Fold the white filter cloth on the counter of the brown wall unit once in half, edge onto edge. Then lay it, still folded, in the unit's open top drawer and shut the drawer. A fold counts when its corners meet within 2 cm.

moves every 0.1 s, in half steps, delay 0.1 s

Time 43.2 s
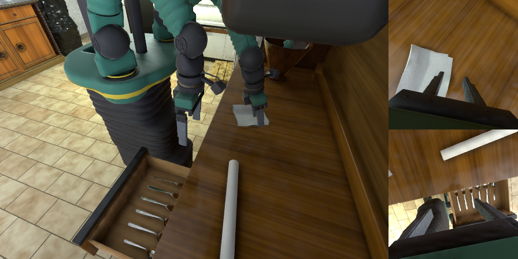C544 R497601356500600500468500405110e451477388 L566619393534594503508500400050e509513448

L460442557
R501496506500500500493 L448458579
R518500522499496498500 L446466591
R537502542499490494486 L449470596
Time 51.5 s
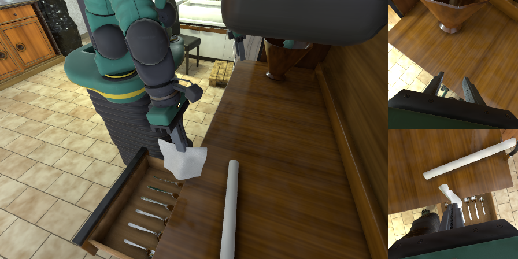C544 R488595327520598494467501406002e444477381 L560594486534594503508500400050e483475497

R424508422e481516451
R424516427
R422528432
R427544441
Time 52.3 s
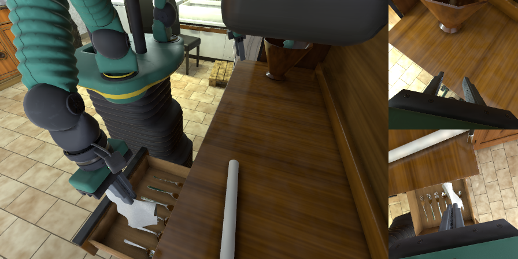C544 R460610301520598494467501406002e437488360 L560594486534594503508500400050e483475497

R466600504
R468600508
R471598508
R472590508
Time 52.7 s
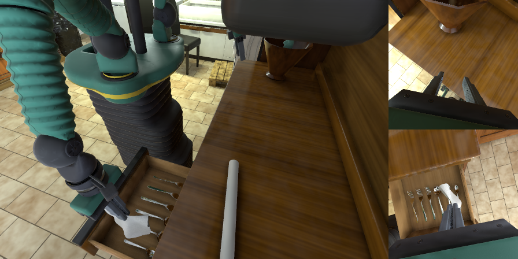C544 R452632301520598494467501406002e432500347 L560594486534594503508500400050e483475497

R480572508
R486548507
R494520505
R497502504
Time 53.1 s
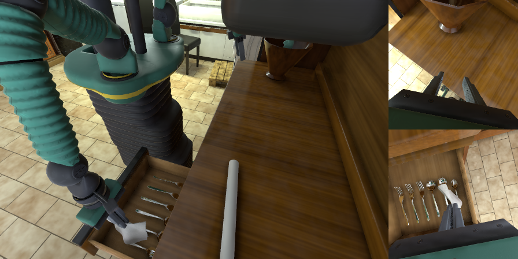C544 R447649301520598494467501406002e426512339 L560594486534594503508500400050e483475497

hold
R499496503
hold
hold
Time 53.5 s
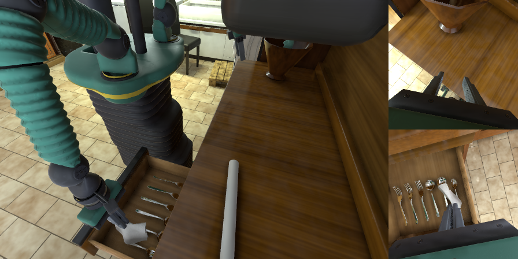C544 R447649302520598493467500406002e426512339 L560594486534594503508500400050e483475497

R500496504
hold
R500496504
hold
hold
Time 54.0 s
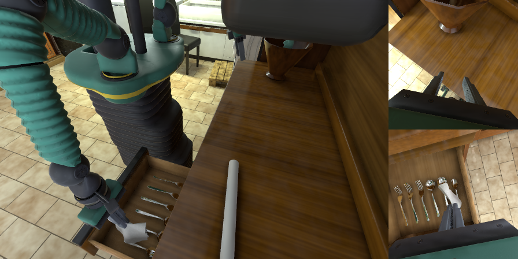C544 R447650302520598493467500406002e426512339 L560594486534594503508500400050e483475497

hold
hold
hold
hold
R503512519
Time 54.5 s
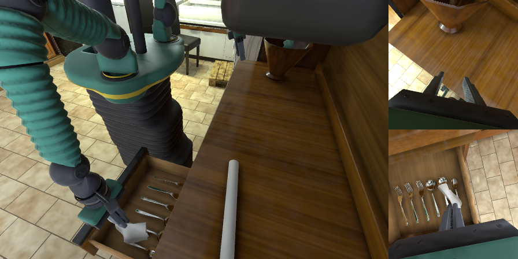C544 R447650302520598493467500406002e426512339 L560594486534594503508500400050e483475497

R509528536
R514538545
R515540546
R515540551
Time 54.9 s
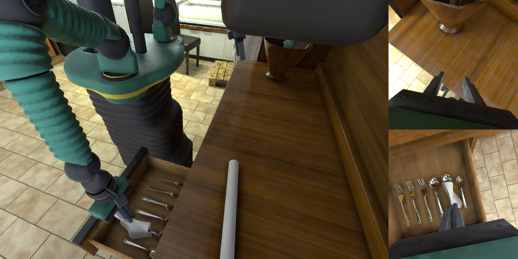C544 R450657310520598493467500406002e424516336 L560594486534594503508500400050e483475497

R517538550
R516536553
R516536553
R515534546
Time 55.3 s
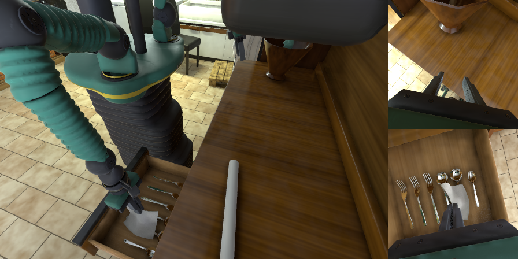C544 R453665319520598493467500406002e423522334 L560594486534594503508500400050e483475497

R513532538
R510530533
R507528530
R508526528
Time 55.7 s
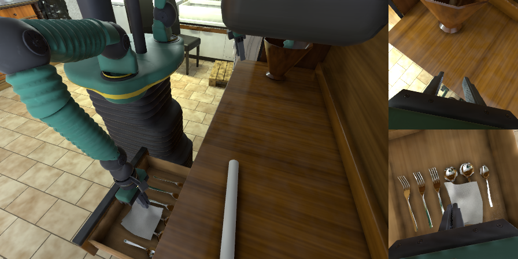C544 R456674328520598493467500406002e422531331 L560594486534594503508500400050e483475497

R508528528e487538493
R507528526e490540494
R506524524
R504512516
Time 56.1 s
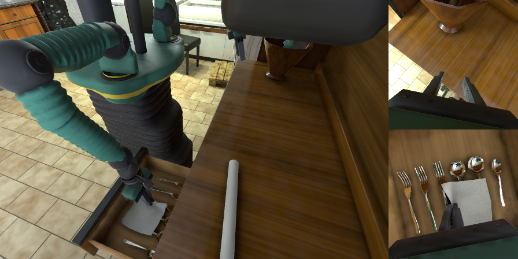C544 R458680333520598493467500406002e420539330 L560594486534594503508500400050e483475497

hold
hold
hold
R499496503500500500512
R501498506500500500526
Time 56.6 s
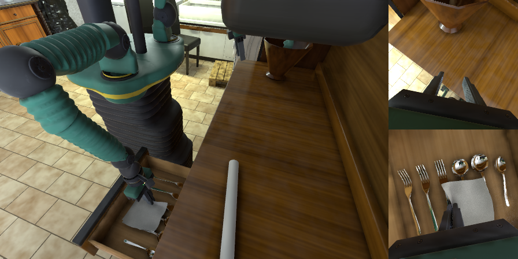C544 R458681333520598493467500406003e420540330 L560594486534594503508500400050e483475497

R504498512
R505496518500500500518
R506496520
R506496520500500500504
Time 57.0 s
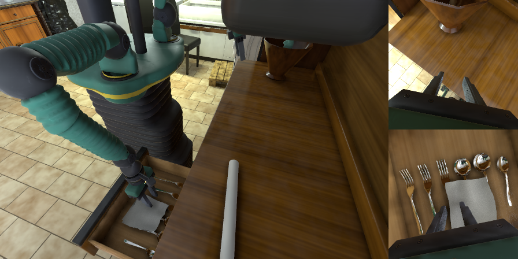C544 R459681336520598493467500406042e421540330 L560594486534594503508500400050e483475497

R507496526
R508494529
R510492533
R510486533
